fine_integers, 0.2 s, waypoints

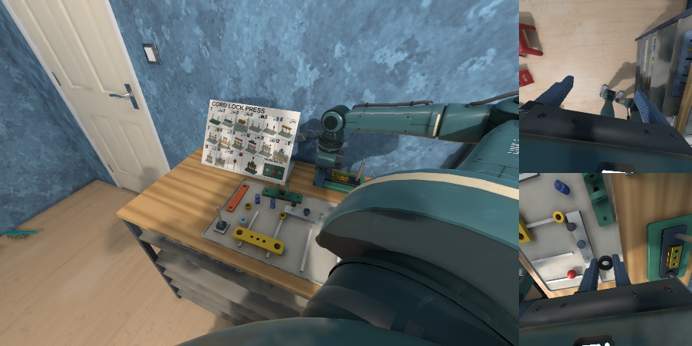R 314 -526 954, 0 1 -100, 44 -90 0, 25. L 365 301 1076, 17 3 -98, 17 -99 0, 110. Base. Head -42 38. Camera 93 -58 1358, 58 -53 -62, -67 -74 0
31368,-52568,95387,-30577,-7016,-53,2498,36484,30059,107630,-31032,-2643,-2698,10953,0,0,0,-7335,6657

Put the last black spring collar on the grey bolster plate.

35414,-63211,99140,-30618,-7053,28,3,36484,30058,107636,-31029,-2644,-2697,10953,3,-7,6,-7321,6657
